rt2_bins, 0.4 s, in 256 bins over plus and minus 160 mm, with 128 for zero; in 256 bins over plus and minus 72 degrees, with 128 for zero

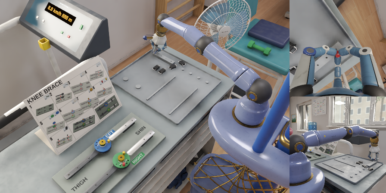R 755 -139 40, 20 -4 -98, 32 -94 10, 8, tips 0 -12 132, 10 5 131, -10 6 132. Base. Camera -128 1030 1138, 44 -53 -72, -76 -65 1

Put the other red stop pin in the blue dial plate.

0 127 128 136 128 128 128 255 128 128 128 128 128 128 128 128 128 128 128 128
